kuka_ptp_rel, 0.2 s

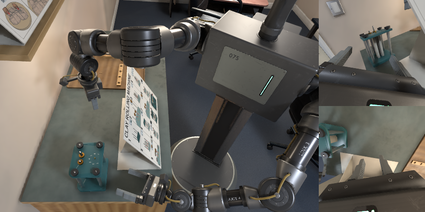R joints 113 -6 109 110 67 15 15, 449 -473 219, 1 0 -100, -48 -88 0, 41. L joints 57 4 -99 61 19 18 -144, 600 -182 121, 29 -96 0, -83 -25 -50, 110. Torso joints 780. Base. Camera 808 41 920, -56 -31 -77, -56 83 7

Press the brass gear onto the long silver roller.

R: PTP_REL {A1 -0.69, A2 3.19, A3 -2.63, A4 4.52, A5 0.43, A6 -1.56, A7 -9.66}
L: PTP_REL {A1 -0.01, A2 0.00, A3 0.01, A4 -0.04, A5 0.01, A6 0.05, A7 0.01}
